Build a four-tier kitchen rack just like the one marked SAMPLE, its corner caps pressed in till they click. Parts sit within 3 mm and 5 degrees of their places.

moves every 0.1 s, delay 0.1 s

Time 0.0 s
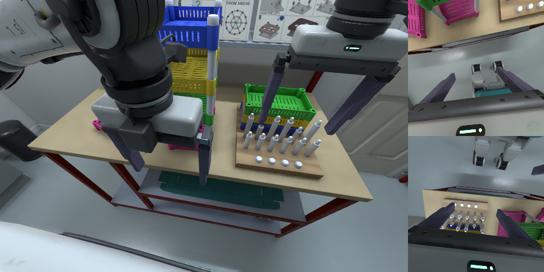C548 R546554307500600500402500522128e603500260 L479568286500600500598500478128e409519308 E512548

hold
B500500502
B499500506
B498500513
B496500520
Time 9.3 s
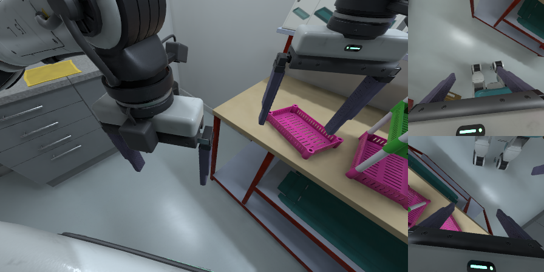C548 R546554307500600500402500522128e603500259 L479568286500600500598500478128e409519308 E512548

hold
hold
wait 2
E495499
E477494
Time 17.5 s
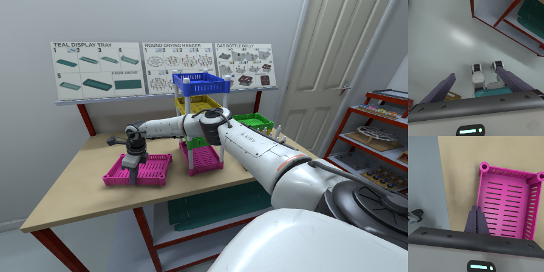C530 R420625364472596498495500600002e507543338 L436575235500600500564500577128e385526183 E449530

R510499495500486500500
R509499494500486500500
R510499495500486500500
R511499494500486499500
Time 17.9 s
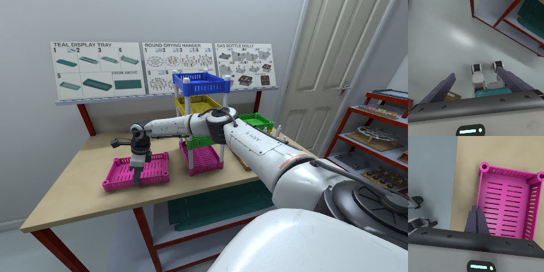C530 R424624361473596492474500596002e511543340 L436575235500600500564500577128e385526183 E449530

R511499494501486499500
R510499494501486500500
R510500495500487500500
R510501496500488500500
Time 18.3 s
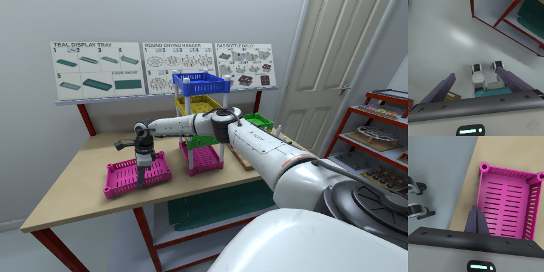C530 R429624359476596487454500589002e514544341 L436575235500600500564500577128e385526183 E449530

R507504498500491500500
R503506499500495500500
R501505499
R500503500500499500528
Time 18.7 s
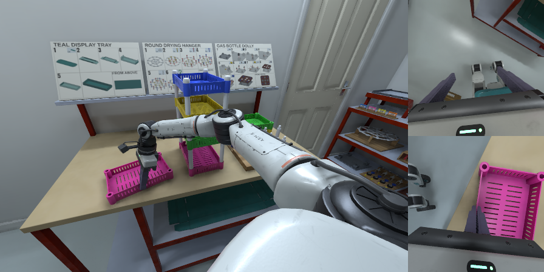C530 R431626358477596485446500584002e514545341 L436575235500600500564500577128e385526183 E449530

hold
hold
hold
hold
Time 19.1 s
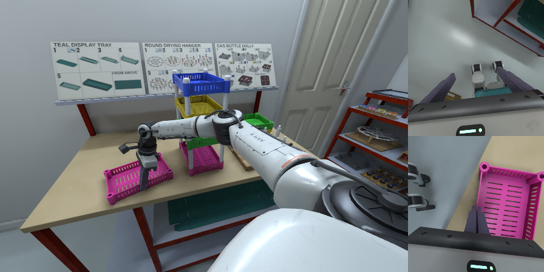C530 R431627358477596485445500584024e514545341 L436575235500600500564500577128e385526183 E449530

hold
hold
hold
R502489500
R503477501
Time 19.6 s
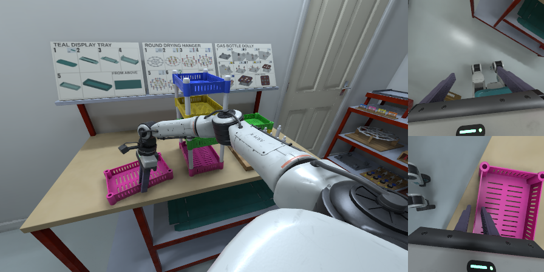C530 R431625358477596485445501584030e515545341 L436575235500600500564500577128e385526183 E449530

R504470503
R506468502500501500500
R509464498500504500500
R512462493500508500500
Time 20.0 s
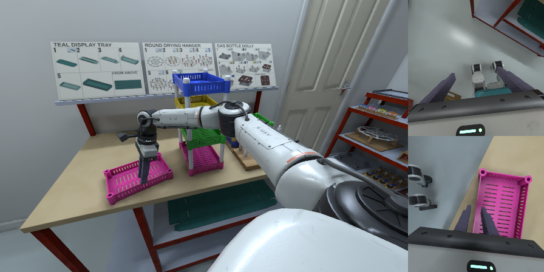C530 R434611358477596486448500585030e520538343 L436575235500600500564500577128e385526183 E449530

R516467486500513500500
R521476482499516500500e534481503
R524484483499517501500e537486502
R525488484499517502500
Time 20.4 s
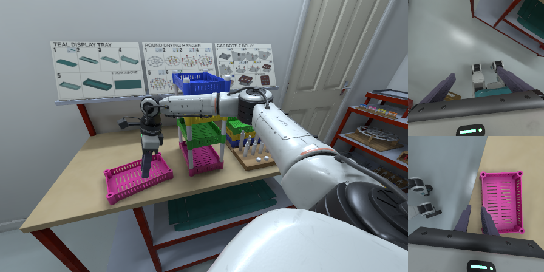C530 R444599351472596493471499596030e535530344 L436575235500600500564500577128e385526183 E449530

R526491486499517502500
R528493488498518502500
R531495492498518502500
R534496496499517503500
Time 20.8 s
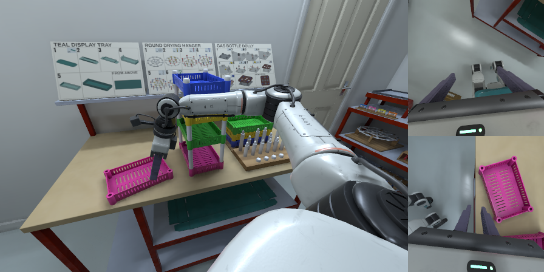C530 R457596346467594500498500600030e552530343 L436575235500600500564500577128e385526183 E449530

R537498501500517503500
R540500507500517504500
R543501512500517504500
R546500515500517505500
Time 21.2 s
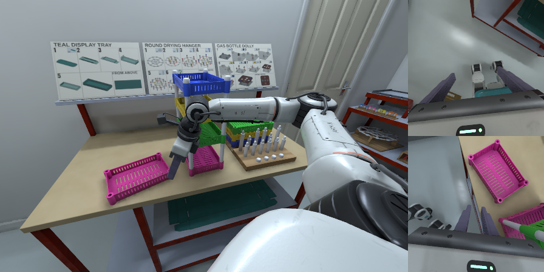C530 R475595350462592510524500597030e573536337 L436575235500600500564500577128e385526183 E449530

R549500517501516505500
R550500519502515504500
R549500522502515504500
R548499524502515504500e535521463
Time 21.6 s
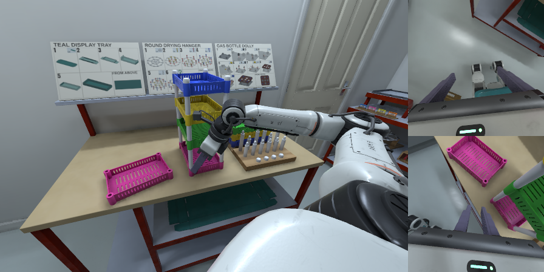C530 R494595357458589520544500590030e593544322 L436575235500600500564500577128e385526183 E449530

R548500525502515504500e528522464
R547501526503515504500e523519465
R547501528503515504500e519515467
R546500529503515504500e514512471
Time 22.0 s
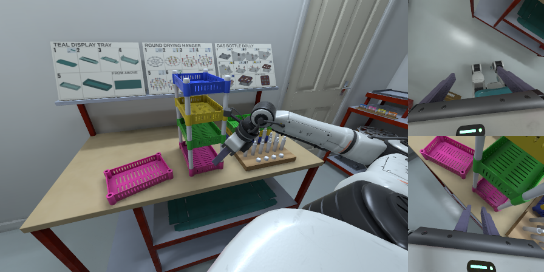C530 R517595370459584535565501576030e604553306 L436575235500600500564500577128e385526183 E449530

R544500532504515503500e511510476
R542499535505515503500e507508482
R539500538505516503500e504507488
R535499542505517504500e501505495
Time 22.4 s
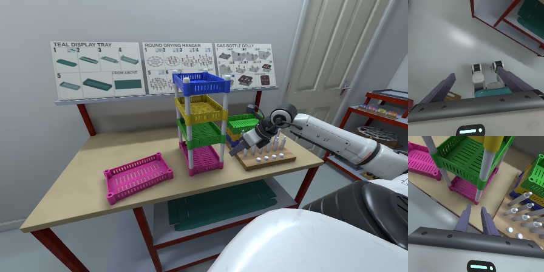C530 R533595384463580548579500561030e608557297 L436575235500600500564500577128e385526183 E449530

R531500545505517503500e498501504
R527500546505517502500e496499510
R522499547506517502500e493497516
R519500545506516502500e492494518
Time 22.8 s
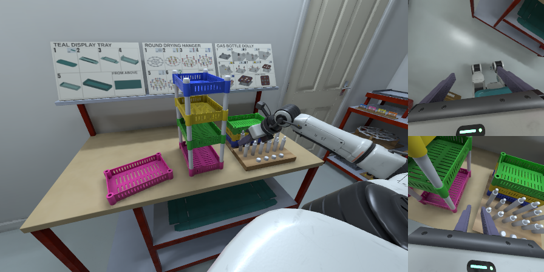C530 R547595406475574563593500536030e606557301 L436575235500600500564500577128e385526183 E449530

R515500536505512501500e493496515
R511500525503508501500
R505499513502505501500
hold
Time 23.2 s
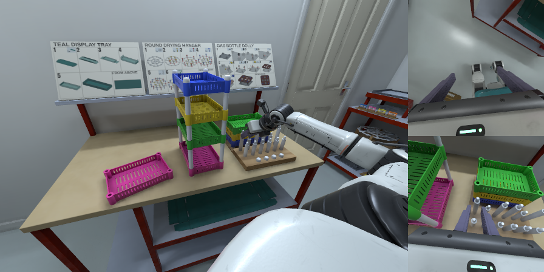C530 R551595415481571568596501526030e604555306 L436575235500600500564500577128e385526183 E449530

hold
hold
R497511511
R494521521
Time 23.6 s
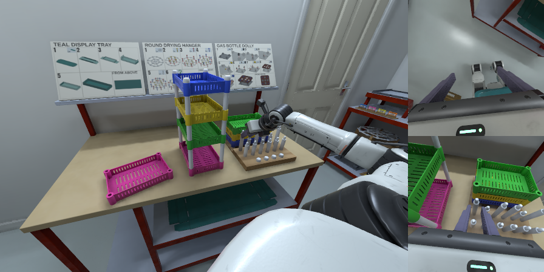C530 R551597417481571568597501526030e603555308 L436575235500600500564500577128e385526184 E449530

R493522522
R494517518
R497510510
hold
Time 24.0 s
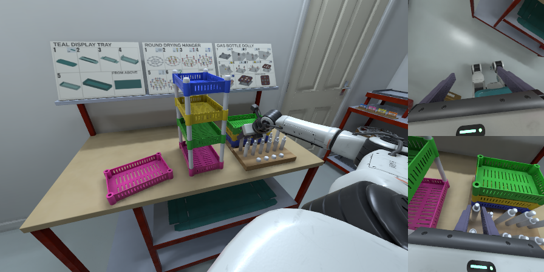C530 R548604425481571568597501526030e599551314 L436575235500600500564500577128e385526183 E449530

hold
R500499500500500499470
hold
hold
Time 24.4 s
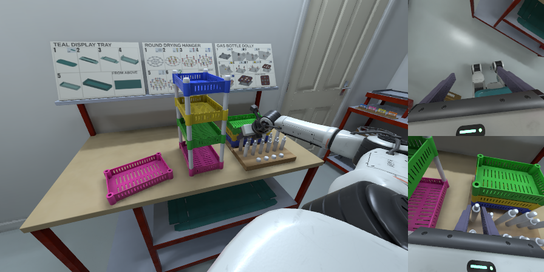C530 R548604425482571568597500526030e599551314 L436575235500600500564500577128e385526183 E449530

hold
hold
hold
R500499500
R500494500
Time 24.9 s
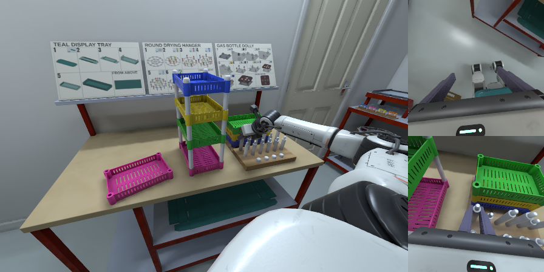C530 R548604425482571568597500526019e599551314 L436575235500600500564500577128e385526183 E449530

R500487500
R500480500
R499476500e499504500
R499477500e499503500
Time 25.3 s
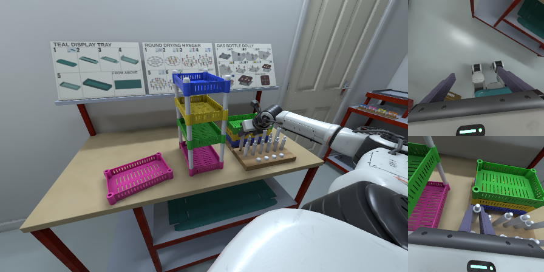C530 R548596425482571568597500526019e599552314 L436575235500600500564500577128e385526183 E449530

R500482500
R500490500
hold
hold
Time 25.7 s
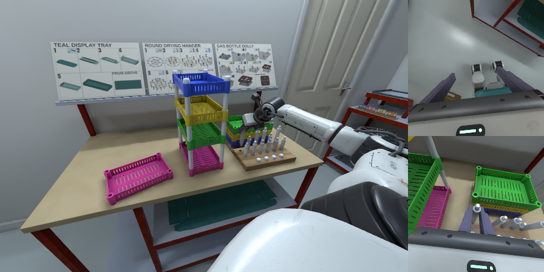C530 R548591425482571568597500526019e599552315 L436576235500600500564500577128e385526183 E449530

hold
R497499488500498500500
R493498474500496500500
R491496464499495500500
R489495459498494500500e512512478
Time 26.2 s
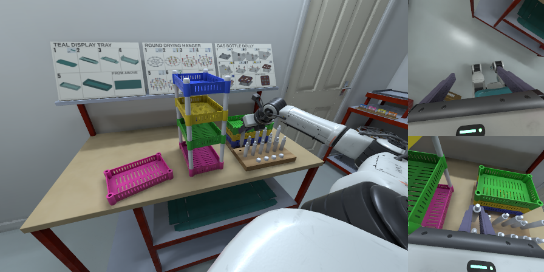C530 R546591417480571568596499530019e602554309 L436576235500600500564500577128e385526183 E449530

R488496454498493500500e512514475
R486496450498492500500e511510475
R484496449497491499500e510506477
R480497450497491499500e506506482
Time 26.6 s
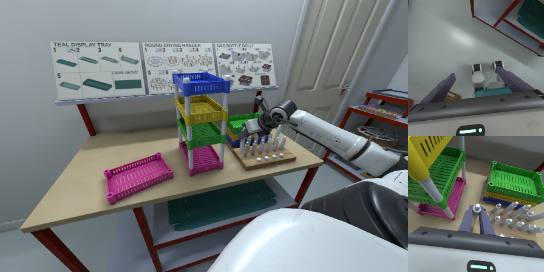C530 R539588394472573563591500541019e607559298 L436575235500600500564500577128e385526184 E449530

R470498454497492499500e503503492
R461497459498492499500e499497504
R454497465498492499500e494492517
R449497471498493500500e489489528
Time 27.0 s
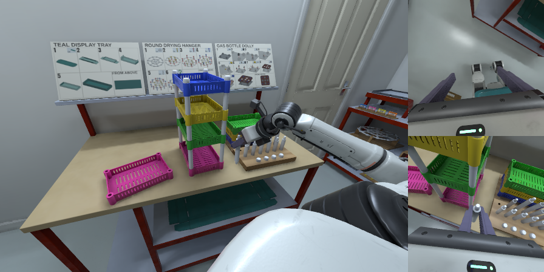C530 R526587378467574558587499550019e607558299 L436575235500600500564500577128e385526184 E449530

R448497476498494500500e485484535
R448496479498494500500e480482539
R447495482499494500500
R447495484500495500500
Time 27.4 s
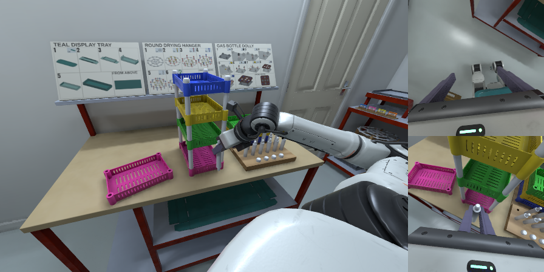C530 R504585368463576553582500558019e598550316 L436575235500600500564500577128e385526183 E449530

R446495486500495500500
R445494489500495501500
R445494494500496501500
R445494498501496501500
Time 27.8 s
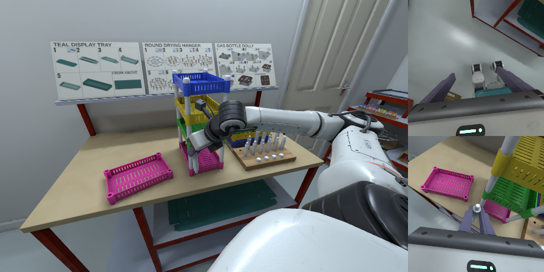C530 R477583363459576550577500563019e579538333 L436575235500600500564500577128e385526183 E449530

R445495502501496501500e450476523
R445495504501497502500e450476517
R445495507501497502500
R445494509501497501500
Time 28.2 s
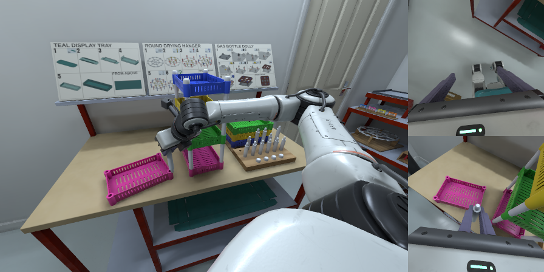C530 R455581364456575549575500567019e557528342 L436575235500600500564500577128e385526183 E449530

R446493509501496501500
R447493509502496502500
R447493510502497502500
R446493512501497502500e454493496
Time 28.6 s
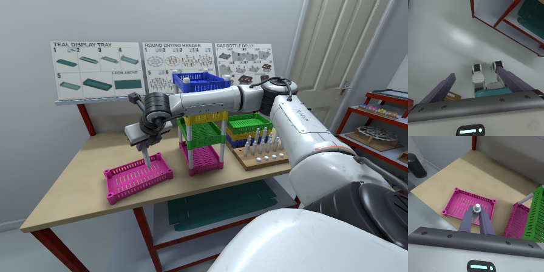C530 R431579368453574548571500570018e535524343 L436575235500600500564500577128e385526184 E449530

R446495512501497502500
R447497513502497502500
R446501512502496502500
R446504511502496502500
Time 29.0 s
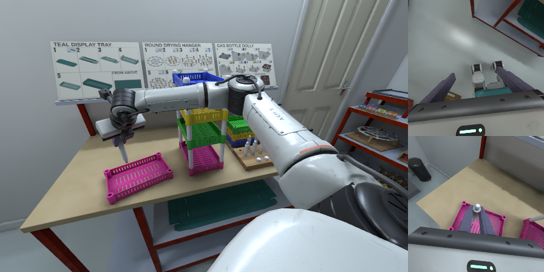C530 R408577372450573547568500573018e514525339 L436575235500600500564500577128e385526184 E449530

R449511510501497502500
R455519511501498502500
R467527509502498501500
R480530507502498501500
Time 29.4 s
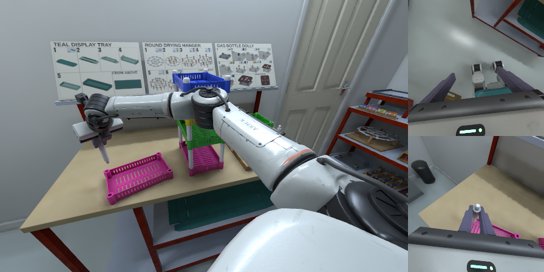C530 R385586376447572545565500576018e495533331 L436575235500600500564500577128e385526184 E449530

R491526506
R498520505
R500511503
hold
